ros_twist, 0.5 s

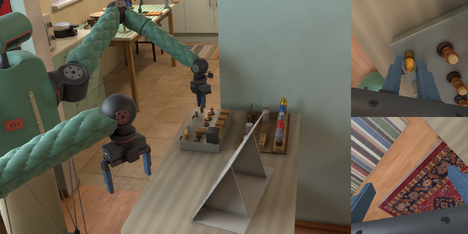R 797 68 330, 0 0 -100, 0 100 0, 110. L 176 863 86, 0 0 -100, 100 -6 0, 21. Base. Camera 1647 -378 972, -73 53 -44, 62 78 -8

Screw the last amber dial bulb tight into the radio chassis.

right_twist: {linear: {x: 0.000, y: 0.000, z: 0.000}, angular: {x: 0.00, y: 0.00, z: 0.00}}
right_gripper: {position: 0.110}
left_twist: {linear: {x: -0.001, y: 0.002, z: 0.001}, angular: {x: 0.00, y: 0.00, z: 2.05}}
left_gripper: {position: 0.021}
cmd_vel: {linear: {x: 0.000, y: 0.000}, angular: {z: 0.000}}
